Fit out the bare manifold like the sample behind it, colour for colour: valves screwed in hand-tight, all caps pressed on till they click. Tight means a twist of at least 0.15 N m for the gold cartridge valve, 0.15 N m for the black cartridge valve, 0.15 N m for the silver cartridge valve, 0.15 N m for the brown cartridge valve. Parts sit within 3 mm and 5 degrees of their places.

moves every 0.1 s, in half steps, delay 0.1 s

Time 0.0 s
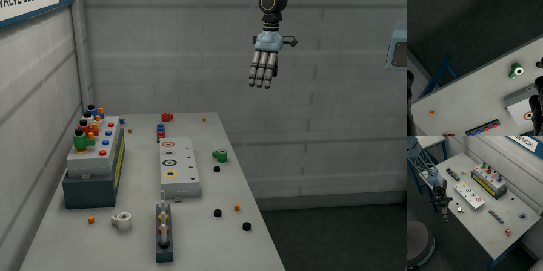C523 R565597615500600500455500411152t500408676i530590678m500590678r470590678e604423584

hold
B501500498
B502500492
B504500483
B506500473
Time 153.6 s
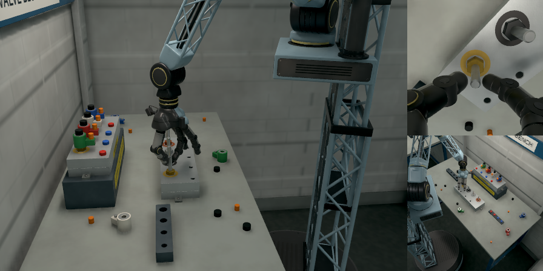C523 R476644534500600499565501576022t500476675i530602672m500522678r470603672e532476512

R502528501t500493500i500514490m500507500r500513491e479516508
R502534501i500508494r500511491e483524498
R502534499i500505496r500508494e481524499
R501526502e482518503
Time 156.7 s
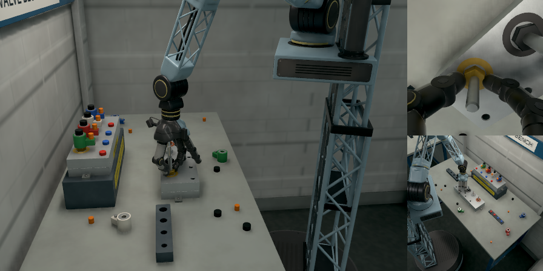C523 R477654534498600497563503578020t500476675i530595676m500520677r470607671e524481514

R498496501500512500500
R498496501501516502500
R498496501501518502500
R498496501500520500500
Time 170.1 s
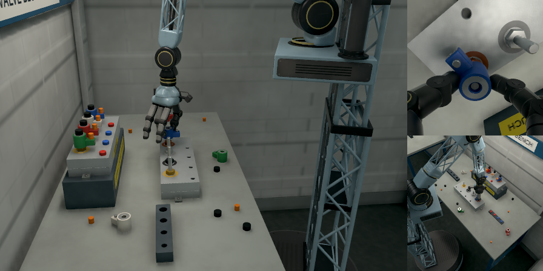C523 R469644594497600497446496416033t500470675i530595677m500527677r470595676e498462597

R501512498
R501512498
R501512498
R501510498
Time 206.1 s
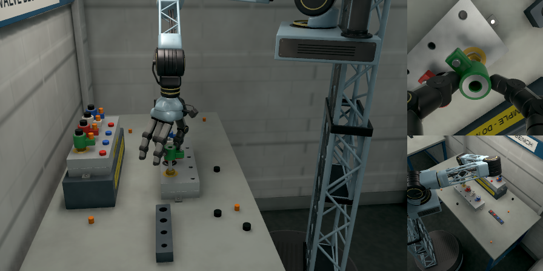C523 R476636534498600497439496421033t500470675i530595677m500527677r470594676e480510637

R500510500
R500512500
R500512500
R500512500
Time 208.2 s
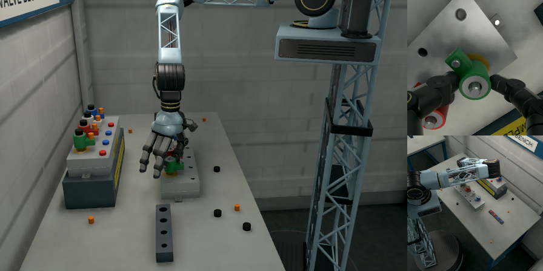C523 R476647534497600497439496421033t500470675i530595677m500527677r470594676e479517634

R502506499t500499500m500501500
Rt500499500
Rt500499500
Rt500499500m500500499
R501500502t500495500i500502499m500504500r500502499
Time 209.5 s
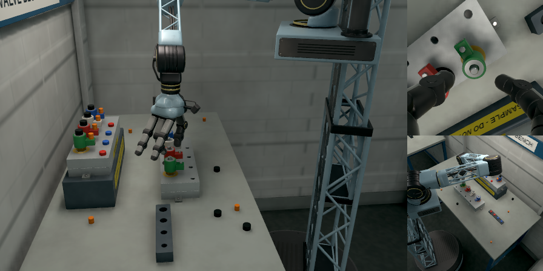C523 R476630534497600497451496413052t500461676i530623659m500536678r470621661e481504638

R481372530501464498500e536418542
R475388538501466498500t500506500m500495500e538434550
R470404545501468498500t500503499m500496499r500504496e538448552
R465426557502472499500t500508498i500496504m500488497r500502498e537466554
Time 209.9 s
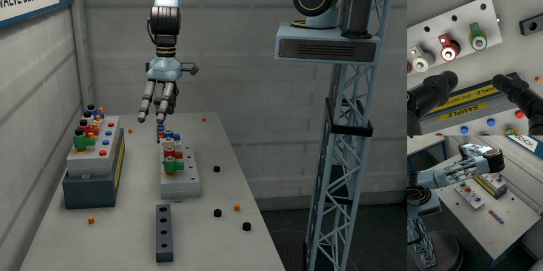C523 R473603540498600496475496403042t500466676i530625657m500532678r470620661e488487647

R460448566502474499500t500501500i500500499m500499500r500505496
R455476574501476498500t500505499i500498502m500495499r500504497
R451496581499474498500t500498501i500502498m500504502r500505496e532510560
R442514596500470500500m500503501r500504497e534524566
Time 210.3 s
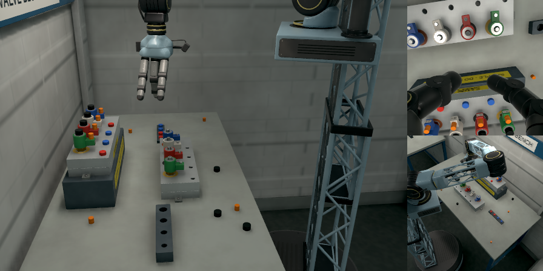C523 R465592553499600497495497400032t500470675i530623658m500526677r470621660e496482659

R430524610502466501500e532536566
R418530613502462499500i500503497e527538555
R410532606502462499500e520542544
R403530602502462501500e515540535
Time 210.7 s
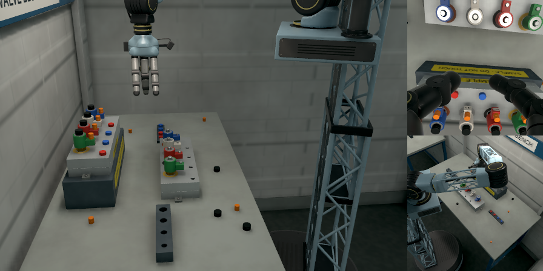C523 R451596575501600497519496402036t500469676i530621660m500529678r470624657e503489673

R400528601501462502500e509540525
R400526599501462502500e502540514
R399528595503462503500e495540505
R393526590503460503500e489544497
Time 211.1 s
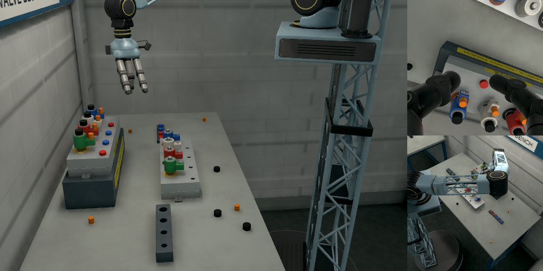C523 R430602596502600496546496411036t500469676i530622659m500529678r470625657e505498678

R392526584503462503500e477548483
R394532575501464504500e473550476
R400542568503466503500e469552467
R408552559503466503500e467556461
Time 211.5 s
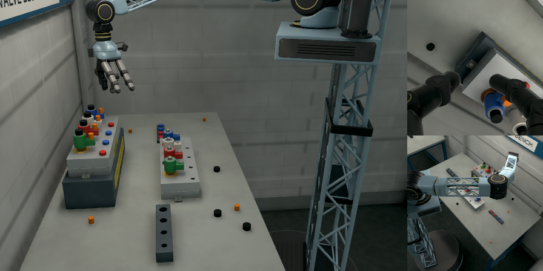C523 R408608614503600497569496428036t500469676i530622659m500529678r470625657e501509676

R419560552503468503500
R429572545501470504500
R437582537501470504500
R450594530503470503500e475574451
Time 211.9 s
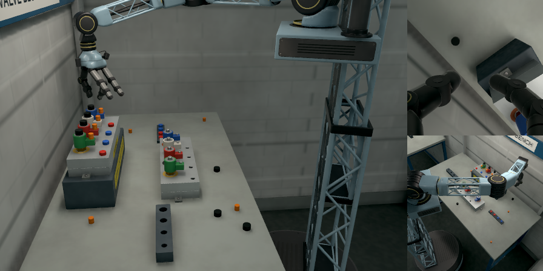C523 R391620627503600498584496446036t500469676i530622659m500529678r470625657e494521667

R460602523503468503500e479576450
R469612516503468503500e484582448
R475614515502468506500
R485608506501472504500
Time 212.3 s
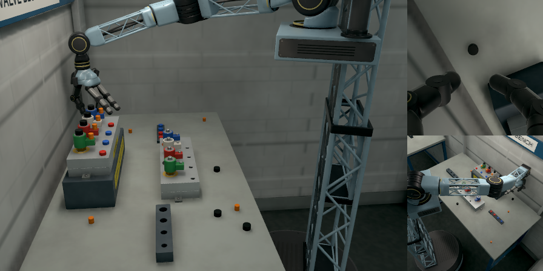C523 R382641633503600498594496467037t500469676i530622659m500529678r470625657e488538655

R492588502503478503500
R497564497503486503500
R497542497501492504500
R499520498
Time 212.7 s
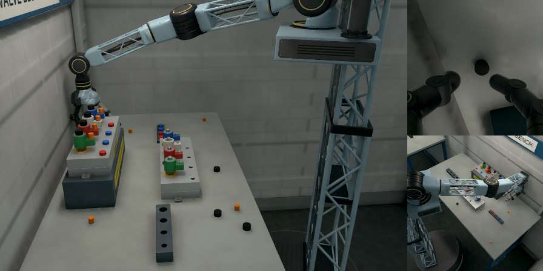C523 R380661634502600499599497483037t500469676i530622659m500529678r470625657e486550645

R500506500
hold
hold
R506502498
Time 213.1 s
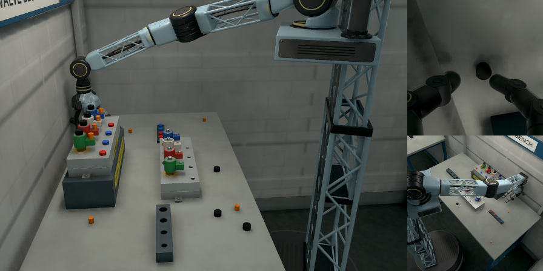C523 R380663634501600499599498485037t500469676i530622659m500529678r470625657e487552645

R512504499
R516506500
R515508500
R510514499
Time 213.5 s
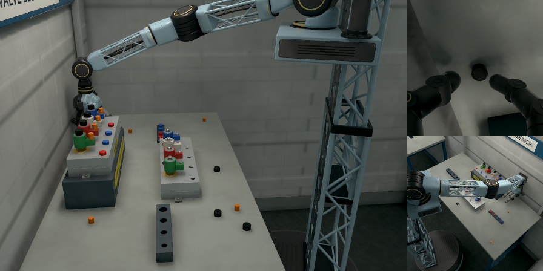C523 R382664634501600499599499484037t500469676i530622659m500529678r470625657e488551648

R506520500t500502500i500503498m500499500
R504520501t500506500m500495500e500520492
R502518499t500509500m500492500e499520490
R500514500t500511500m500489500
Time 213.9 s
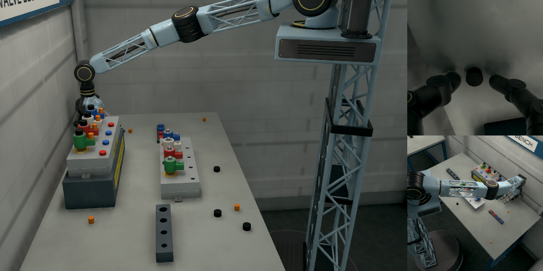C523 R384668634502600499599498484034t500470676i530623658m500528678r470625657e489553648

R500510500t500502499i500500501m500497499r500499501
Rt500503499i500495505m500496499r500494505
Rt500504499i500493506m500495498r500493506
Ri500494505r500492506
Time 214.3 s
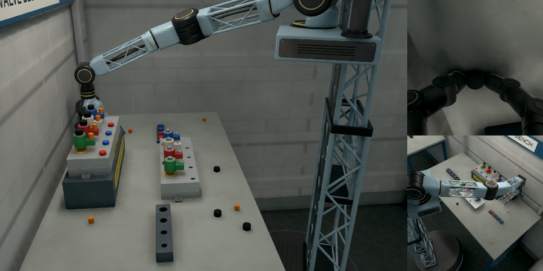C523 R384669634501600499599499484022t500477675i530624658m500522678r470623658e489554647

Ri500497502r500492506
Rr500493505
Ri500502498
R502502499r500497502
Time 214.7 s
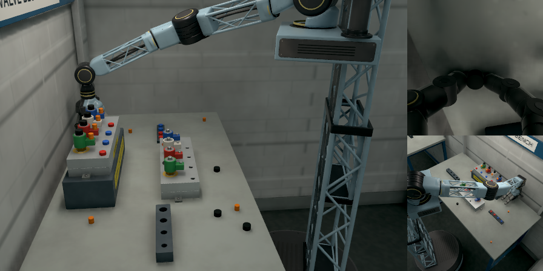C523 R384669634501600499599499484020t500477676i530613666m500521678r470614665e489554648

R504488501
R504470501
R502440501
R504418499e501448537
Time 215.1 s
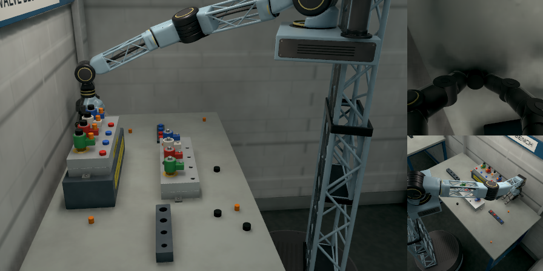C523 R384667634501600500599499484020t500478676i530612668m500521678r470611667e489552650

R508394498e506436548
R515384494499500498500e514426552
R527384491499504498500e519422555
R539394484499514498500e525424555
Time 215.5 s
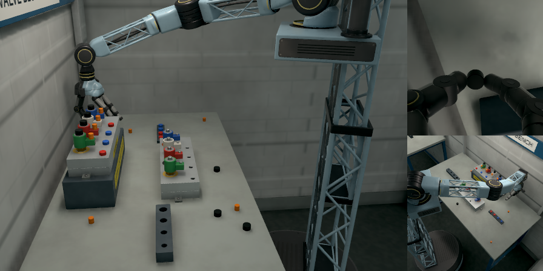C523 R386646633501600500599499484020t500478676i530611668m500521678r470611667e491539660

R550406477499534496500e528428551
R559416472497552497500e527436549
R566434468497558497500
R571452465497558497500
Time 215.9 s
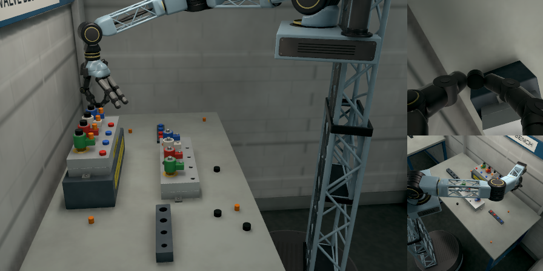C523 R396626629501600499593499463020t500478676i530611668m500521678r470611667e497523671

R577468461497560495500e526432528
R584482459497562495500e525434524
R590496458497564497500e522420515
R596508456497564497500e516402498
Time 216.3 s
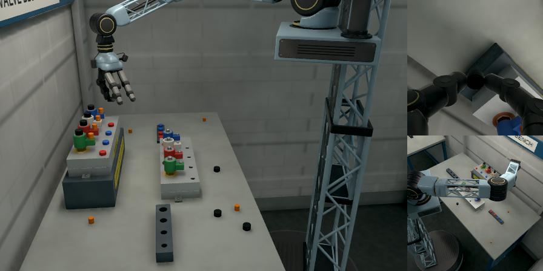C523 R411619621501600498568497427020t500478676i530611668m500521678r470611667e503509679

R596514456495566497500e508386477
R594516457495566497500e501382456
R593518459495564497500e494384437
R587518461495562497500e490390422
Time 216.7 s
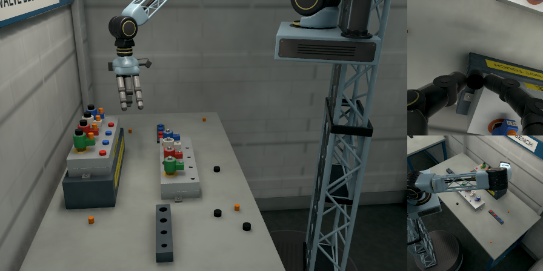C523 R431622612500600495527496404020t500478676i530611668m500521678r470611667e505486674

R583518462495558497500e486398408
R579518463497556497500e483410395
R574516466498554499500e484430401
R568516468498550501500
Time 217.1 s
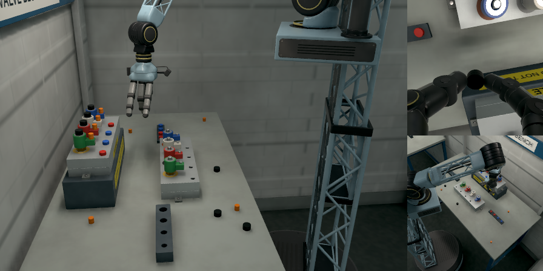C523 R448626604498600493484493402020t500478676i530611668m500521678r470611667e502464655

R565516471498546501500
R559518474499540498500
R550520477499532498500
R541520481500524500500
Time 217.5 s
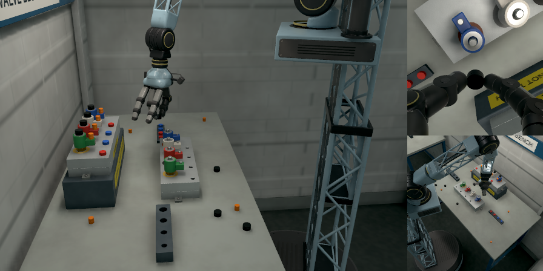C523 R462629598495600493451492413020t500478676i530611668m500521678r470611667e499454635

R535520485500520500500
R524522490500514500500
R513524495500508500500
R504516501
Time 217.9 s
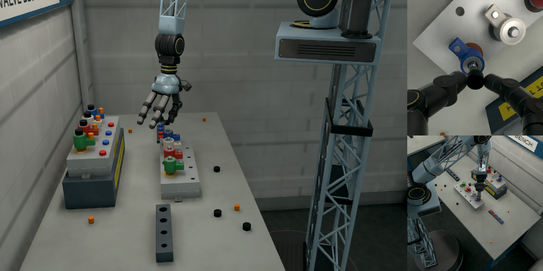C523 R469634594494600493439491422020t500478676i530611668m500521678r470611667e495452616

hold
hold
hold
R499502498t500505498m500493498
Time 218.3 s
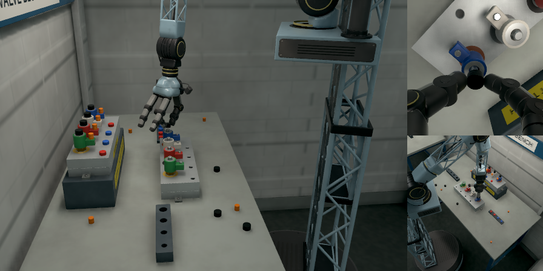C523 R470636594494600493437491423020t500478676i530611668m500521678r470611667e494454612

R500506500t500509497i500504497m500487496r500498502
R502510499t500513495i500502499m500481493r500493504
R502512499i500499500r500492505
R499512498i500498501r500492504
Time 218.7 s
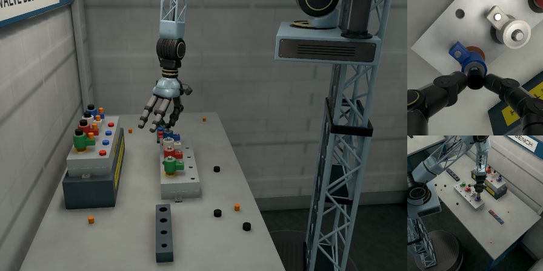C523 R470637594494600493438491422018t500479676i530612668m500520678r470609669e493454610

R500510500i500497502r500492504
R500508500i500492505r500493504
R500510500r500494503
R499510498i500495503r500496502
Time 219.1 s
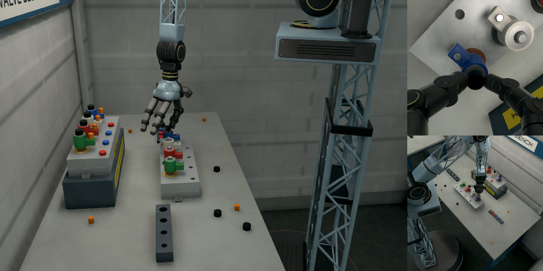C523 R470639594494600493438491422018t500479675i530609670m500520678r470599674e492456608

R499510498i500497502r500497501
R500510500
R500512500
R499512498
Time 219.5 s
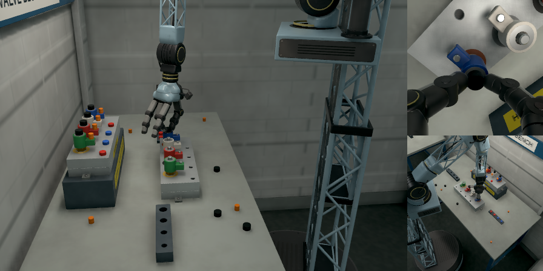C523 R470641594494600493438491422018t500479675i530603673m500520678r470595676e491458606

R499500498i500501499
hold
hold
Ri500498501m500481493
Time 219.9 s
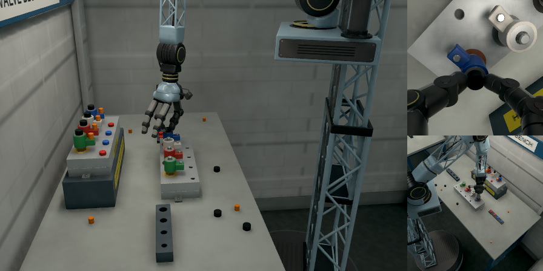C523 R470641594494600493438491422018t500479675i530602673m500520678r470595676e491458605

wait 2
Rt500507498m500488496
R502502499t500501500i500501499m500498500
Rt500499500m500501500
Ri500502499
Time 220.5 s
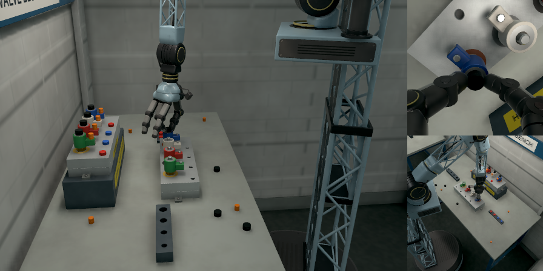C523 R470641594494600493438491422019t500479675i530601674m500521678r470595676e491458605

R500500500t500499500
R500496500t500501500
R500484500500498500500t500498500m500502500
R505472497500494500500t500493500i500506496m500506500r500509496
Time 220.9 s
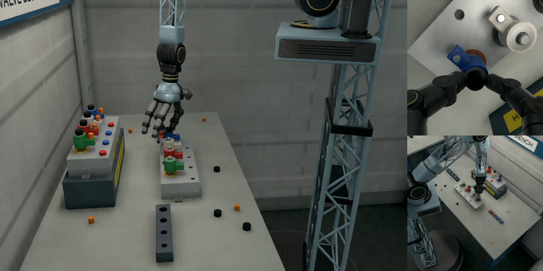C523 R470641594494600493438491422022t500477676i530603673m500522678r470595676e491457606

R522468488501488498500t500490500i500513491m500507500r500517491
R542474479501482498500t500493500i500514490r500517491
R549490473502480499500i500515489r500516489
R550502468502480499500i500511492r500514489
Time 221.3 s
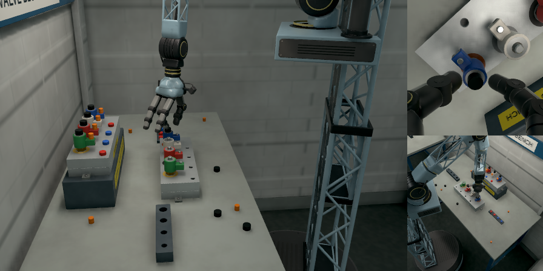C523 R474635592495600494444492417035t500470676i530613666m500528678r470609669e494452606

R549510466501482498500i500507494r500511491e500504407
R550512470501482498500i500503497r500508494e501508419
R558516470502478499500i500502498r500504497e505514408
R565518462504472499500i500503497e509520399
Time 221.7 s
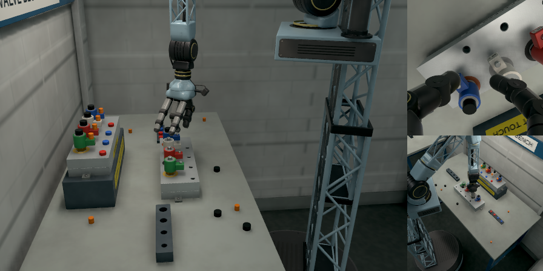C523 R484636585497600494456493411037t500469676i530621660m500529678r470623658e495452585

R569520457504470499500i500503497e510524396
R580530452504466499500i500505496r500502498e508536390
R590540449504462499500i500503497e509552384
R586554451504462499500r500503497e512572373
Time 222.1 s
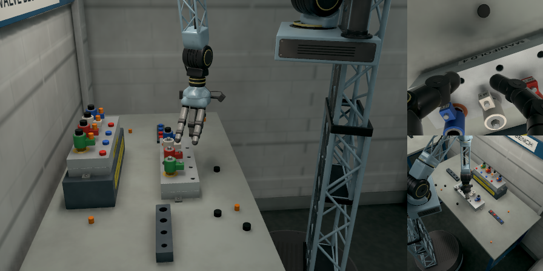C523 R499641577499600495477495403037t500469676i530620661m500529678r470622659e497457564

R574566460504464499500i500505496e519588367
R553572474504468501500i500505496e517596384
R531570486502474501500r500503497e512592412
R514556492500484500500
